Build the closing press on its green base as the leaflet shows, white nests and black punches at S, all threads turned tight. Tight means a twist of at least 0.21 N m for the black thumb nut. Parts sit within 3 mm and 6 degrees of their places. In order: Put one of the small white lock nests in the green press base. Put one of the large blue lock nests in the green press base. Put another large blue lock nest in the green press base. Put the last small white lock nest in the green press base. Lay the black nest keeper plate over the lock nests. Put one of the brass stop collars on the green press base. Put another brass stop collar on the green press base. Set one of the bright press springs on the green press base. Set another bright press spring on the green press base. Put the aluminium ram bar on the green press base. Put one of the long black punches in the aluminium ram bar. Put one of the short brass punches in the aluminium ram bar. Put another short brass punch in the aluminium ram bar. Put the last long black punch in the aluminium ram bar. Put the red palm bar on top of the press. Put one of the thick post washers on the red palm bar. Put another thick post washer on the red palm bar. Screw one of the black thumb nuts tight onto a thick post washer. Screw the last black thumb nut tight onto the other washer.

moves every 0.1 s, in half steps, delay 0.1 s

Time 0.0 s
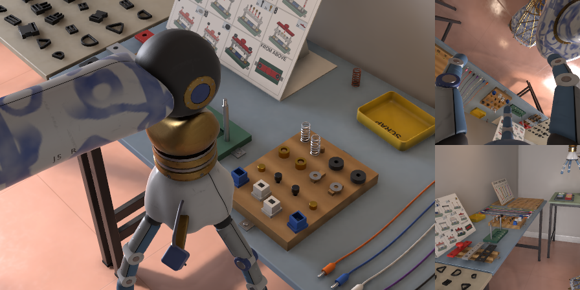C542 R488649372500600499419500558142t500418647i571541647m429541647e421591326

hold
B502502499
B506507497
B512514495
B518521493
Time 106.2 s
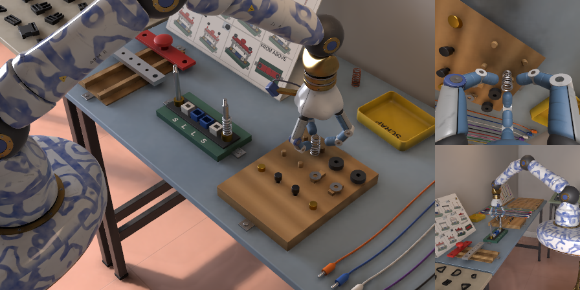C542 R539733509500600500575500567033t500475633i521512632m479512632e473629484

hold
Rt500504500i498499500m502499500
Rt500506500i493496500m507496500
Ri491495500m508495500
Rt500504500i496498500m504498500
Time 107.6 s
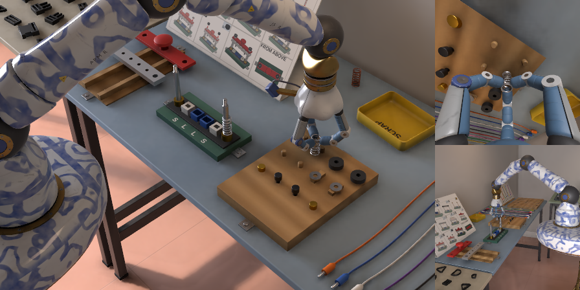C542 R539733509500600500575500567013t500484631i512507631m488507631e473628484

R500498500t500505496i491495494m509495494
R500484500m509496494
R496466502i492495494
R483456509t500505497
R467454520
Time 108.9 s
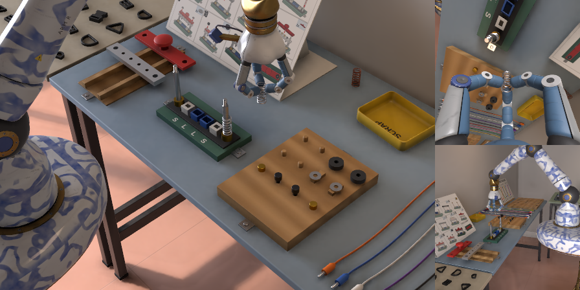C542 R510711526501600500575499566013t500484631i512507631m488507631e450607488

R411476557
R411478555
R411478555
R411478557
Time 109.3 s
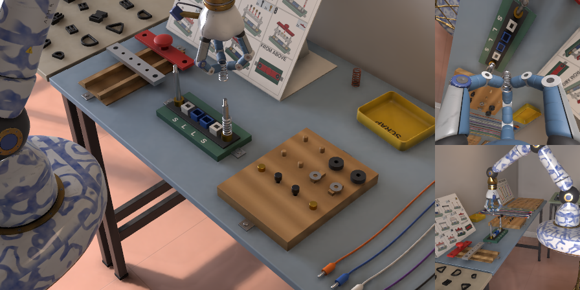C542 R491705538501600500575500566013t500484631i512507631m488507631e440602489

R415478553
R423482548
R442498537
R461514526
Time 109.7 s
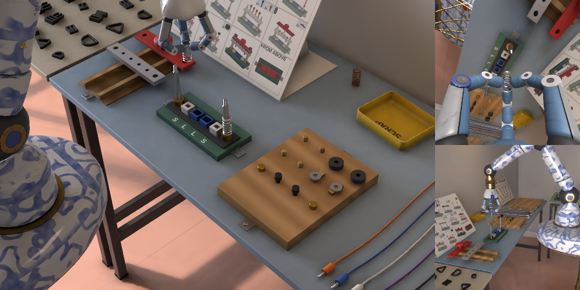C542 R472701550501600500575500566013t500484631i512507631m488507631e430599492

R481522513
R494520504
R500512500
hold
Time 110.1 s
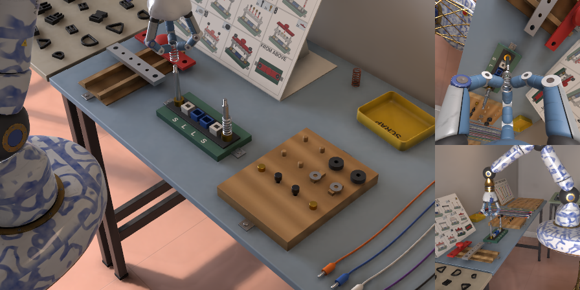C542 R468705553500600500575500566013t500484631i512507631m488507631e431600494

hold
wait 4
R500502500
R500506500502500500500
R500510502
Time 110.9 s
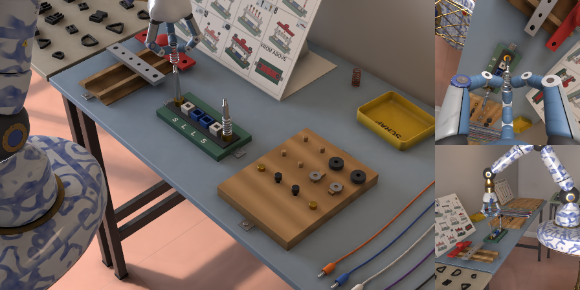C542 R468706553500600500575500566013t500484631i512507631m488507631e431600494

R500510502502500500500
R502510502
R502510500
R500510500
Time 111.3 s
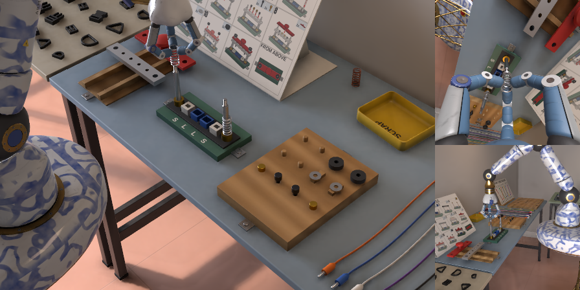C542 R468708553500600501575499566013t500484631i512507631m488507631e432601495

R500512500
R500512500
R500510498
R500510500
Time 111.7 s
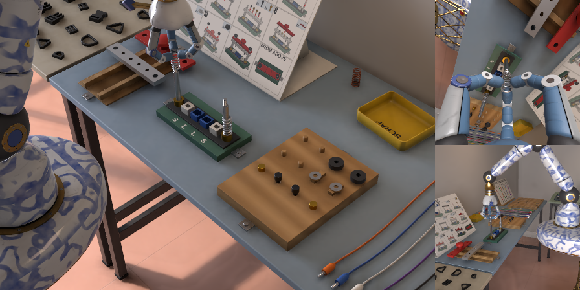C542 R468710553500600501575499566013t500484631i512507631m488507631e432601495

R500510500
R500510500
R500510500
R500510500
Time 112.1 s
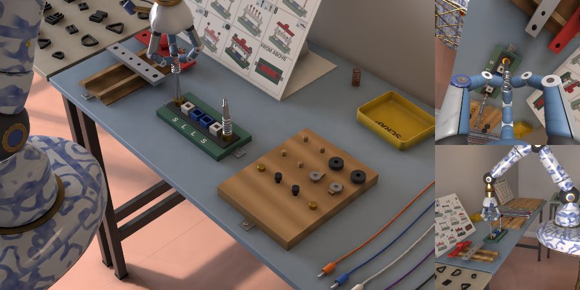C542 R468712553500600501575499566013t500484631i512507631m488507631e433602496

R500510500
R500508498
hold
R500500500
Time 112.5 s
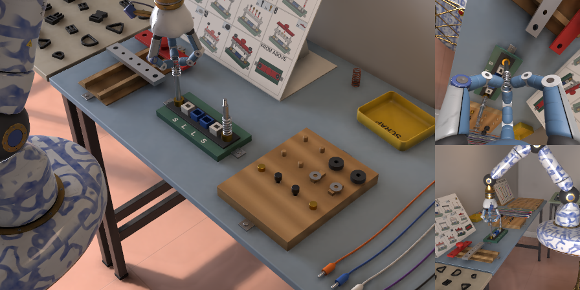C542 R468714553500600501575499566013t500484631i512507631m488507631e433603497

hold
hold
R500512500
R500526500
R500542500i491495493
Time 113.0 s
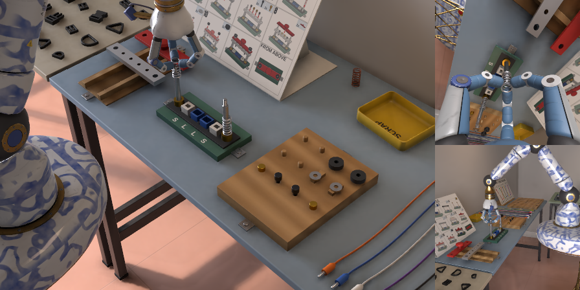C542 R468716553500600501575499566013t500484631i512507631m488507631e434603497

R500552500
R500554500
R500548500
R500534500
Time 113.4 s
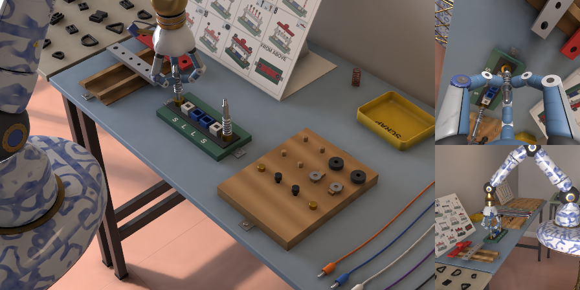C542 R468727553500600501575500566013t500484631i512507631m488507631e437607502

R500520500
R500510500
hold
hold
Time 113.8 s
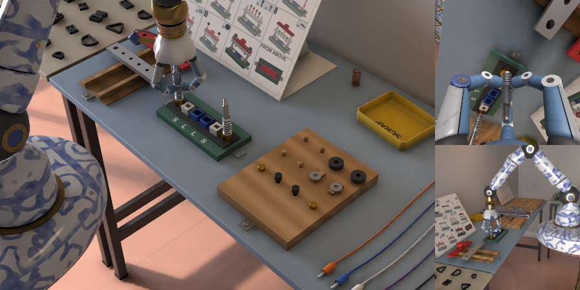C542 R468731553500600501575499566013t500484631i512507631m488507631e438609504

Rt500504498i493496495m506497496
Rt500501500i497499499m502499499
Rt500499500i501500500m499500500
Rt500498500i501501500m499501500
Ri502501500m499501500
Rt500498500i502501500m498501500
Rt500494500i506503500m494503500
Rt500493500i507504500m493504500
Rt500495501m494504501
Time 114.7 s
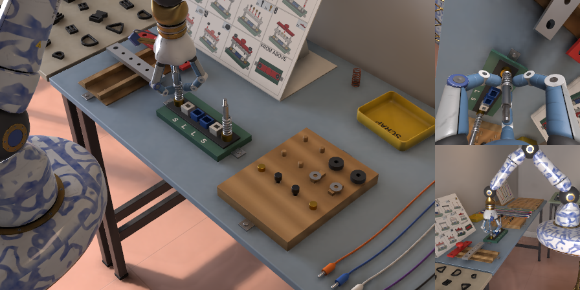C542 R468731553500600501575499566024t500478632i517509632m483509631e438609504

Ri503502501
hold
hold
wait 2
R500484500
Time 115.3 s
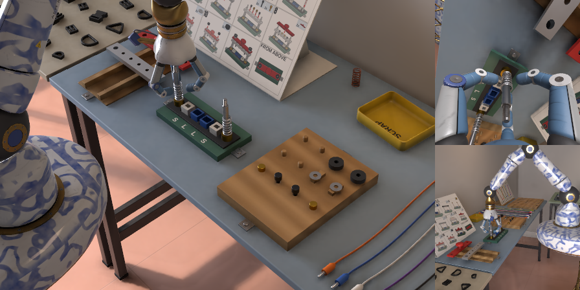C542 R468731553500600501575499566033t500475633i521512633m479512632e438609504

R500464500
R500438498
R498420500t500498500i502502500m498501500
R491422510t500493501i507504501m493504501
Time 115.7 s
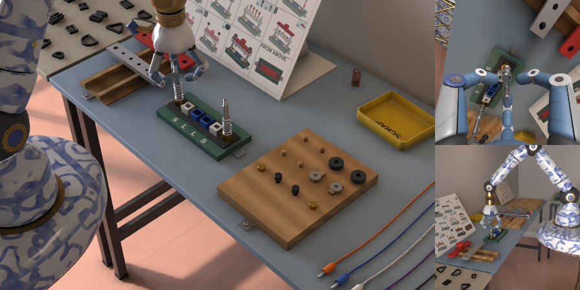C542 R468719553500600502575499566034t500474633i522512633m479512632e435604499

R483438525t500490504i509505504m491505504
R469464548
R456488568
R448510577i502501501
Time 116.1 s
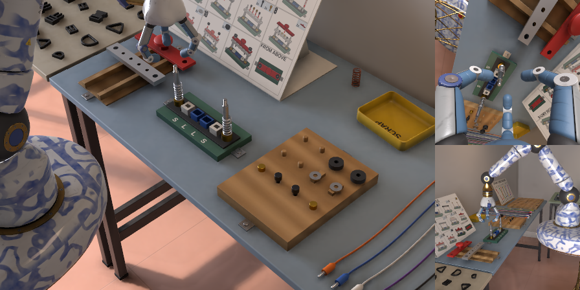C542 R463710560500600501575499566052t500465636i530517636m470517636e431603498

R444524581
R444534581
R446540581500498500500
R448540577
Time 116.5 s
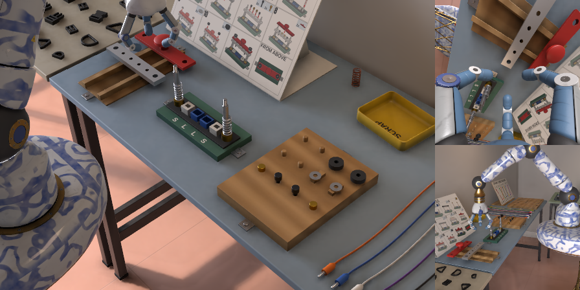C542 R450717579500600500575500566054t500465637i531517637m470517636e428612513

R450540573
R461544556
R476544537
R489536517
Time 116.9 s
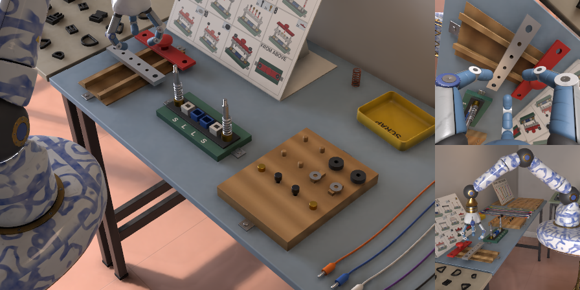C542 R442726591500600500575500566054t500465637i531517637m470517636e426622523

R496524506
R500512500
hold
hold
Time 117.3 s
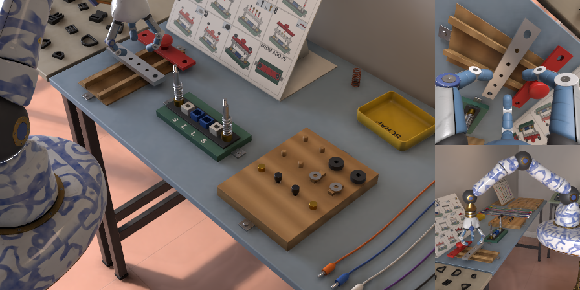C542 R441729592500600500575500567054t500465637i531517637m470517636e426624524

hold
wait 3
R498514500502500498500
R498530500504500494500
R498542500504500494500
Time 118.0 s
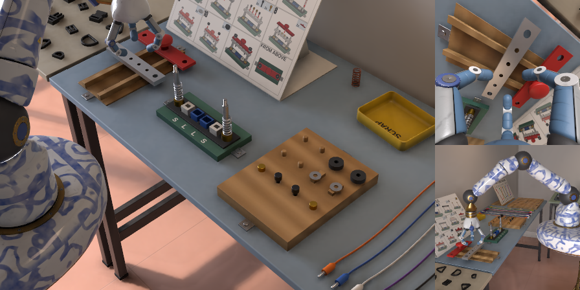C542 R441730592501600501575499567054t500465637i531517637m470517636e426624524

R498544502504500494500
R498538500
R500524500t500502498i498499497m502499497
R500514500500500502500t500504497i497499499m502499499
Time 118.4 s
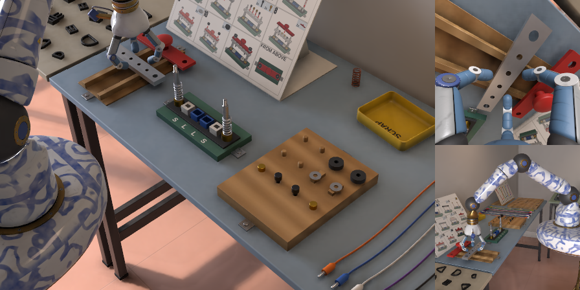C542 R441739592504600503575495566054t500465637i531517637m470517636e424627527

R500510500t500509495i489494496m510494496
R500510500498500504500t500515493i482489492m518489492
R500508500496500504500t500517491i478486487m522487487
R500508500496500504500t500514494i486489492m514489492
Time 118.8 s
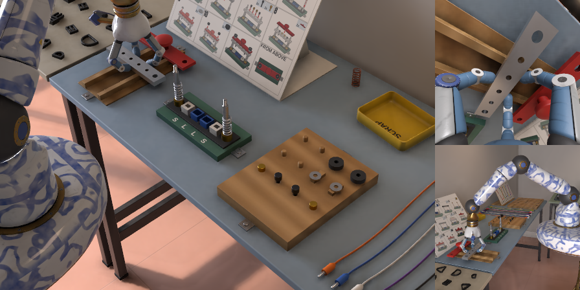C542 R441742592503600503575496566040t500470633i523515634m477515633e425629528

R500508500496500504500t500513494i496490494m504490494
Rt500509497i505493499m495492499
Rt500508498i509494501m491494501
Rt500506498i510495502m490495502
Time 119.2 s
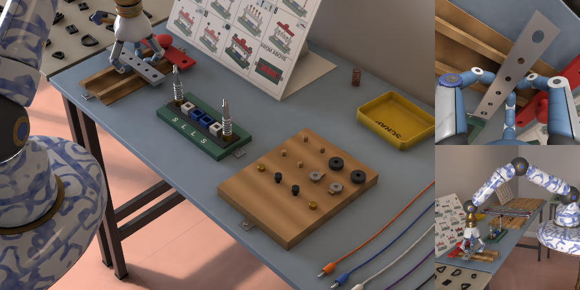C542 R441743593500600500575500566031t500470632i515515630m486515629e427631529

Rt500513494i503490498m496490499
Rt500519490i490485491m510485491
Rt500524487i483482485m517482485
Rt500524487
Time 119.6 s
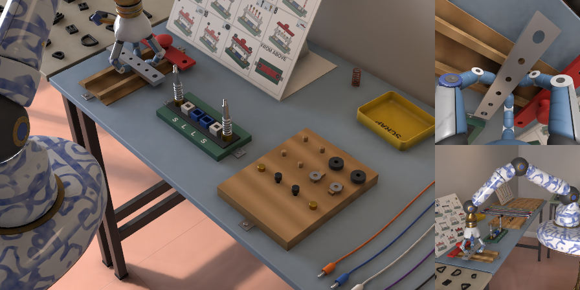C542 R441743592500600500575500566036t500470631i519514631m481514631e427631529

Rt500522488i488483488m512483488
Ri495485493m505484493
Ri497485495m503485495
Rt500522487i498485496m502485496
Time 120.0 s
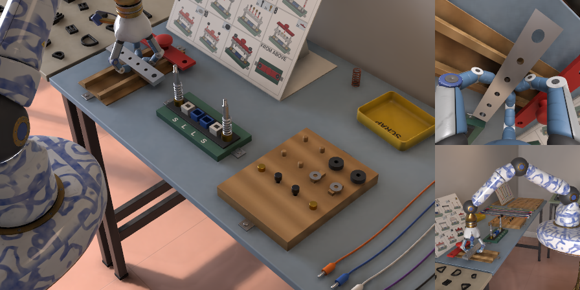C542 R441743592500600500575500566027t500470632i512513627m488512627e427631529

Ri499485496m501485496
R500494500
R500478500i500484496m500484496
R502450498t500522486i501484496
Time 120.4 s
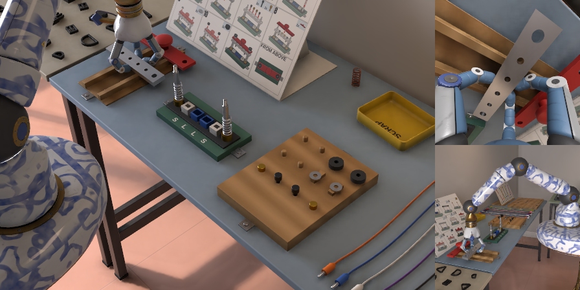C542 R441742592500600500575500566028t500470633i513513628m487513628e427631529

R504418494m499484496
R515404479500500502500t500522485i501484496m499484496
R530406462498500504500t500521488i490490490m510490490
R543414446496500504500
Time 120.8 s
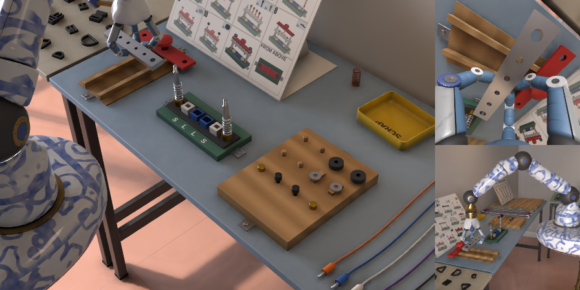C542 R443726590500600500575500566028t500469633i513512629m487512629e427619520

R550422437496500504500
R554440429494500504500i492489493m507489493
R562462419494500506500
R567480415494500506500
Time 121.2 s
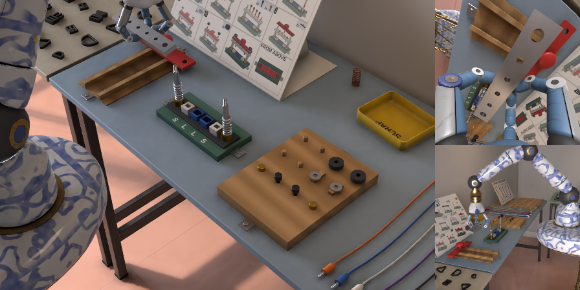C542 R452712578497600498575503567026t500470633i510513626m490513626e429611511

R569490412494500506500
R569496412494502506500
R569496412494500506500
R567496413494500506500
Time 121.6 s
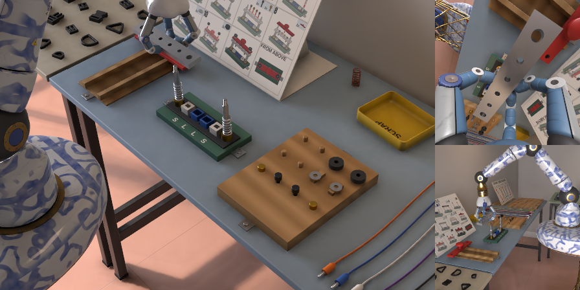C542 R466710560493600495575508566026t500470633i510513626m490513626e435606502

R565496417494500506500
R556504429
R541516448496500502500
R524524471
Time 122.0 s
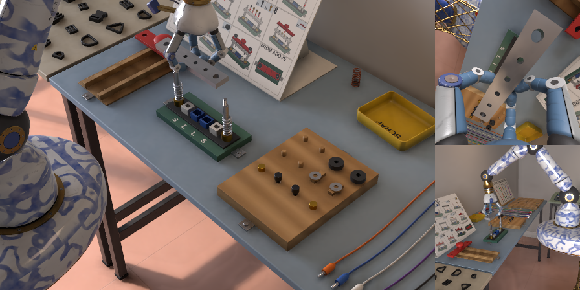C542 R481710542489599492574514566026t500470633i510513626m490513626e442605495

R509524488
R502516496
hold
hold
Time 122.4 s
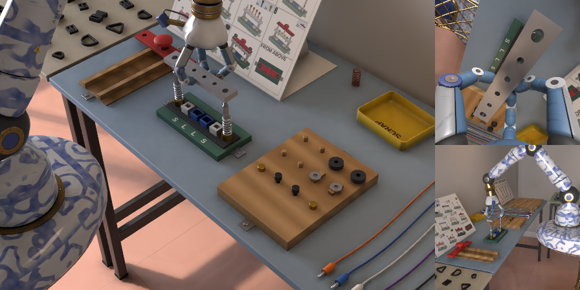C542 R483715539489599490574514566026t500470633i510513626m490513626e443607496

hold
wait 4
R500506500494500508500
R500514500489500515500
R500520500
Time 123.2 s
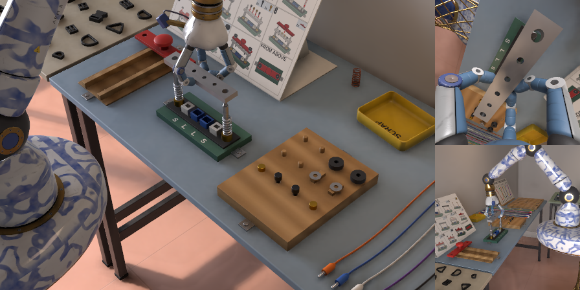C542 R482715539487599489574517565026t500470633i510513626m490513626e444608496

R500518500
R498516500
R500514500
R500508500
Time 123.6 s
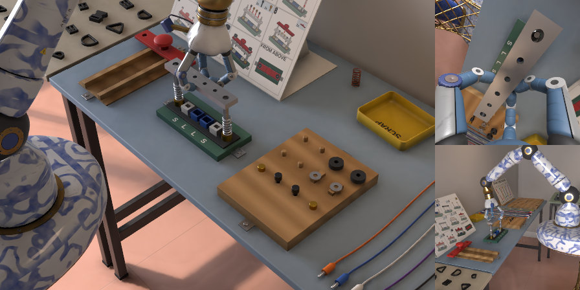C542 R482720539483597486573523565026t500470633i510513626m490513626e448612499

hold
hold
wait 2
R500500500
R498504500
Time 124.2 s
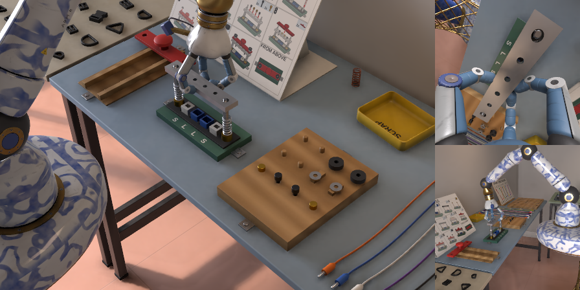C542 R482720539483597486573522565026t500470633i510513626m490513626e448612499

R496506502
R498508500
R500506500
hold
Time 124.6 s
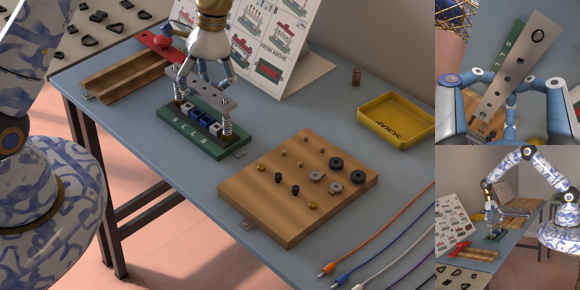C542 R482722539483597486573522565026t500470633i510513626m490513626e448612500

hold
Rt500520489i495489494m506489494
hold
R500506500
R500520500
R500528500
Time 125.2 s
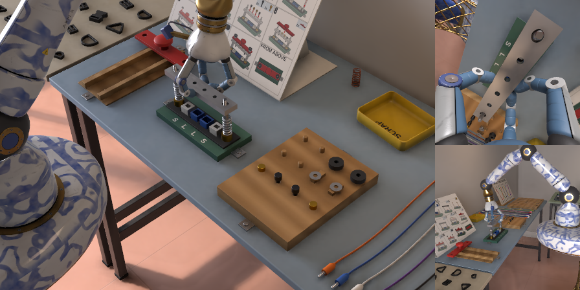C542 R482723539483597486573522565026t500470633i510513626m490513626e448613500

R500526500
R498518500
R498508500
hold
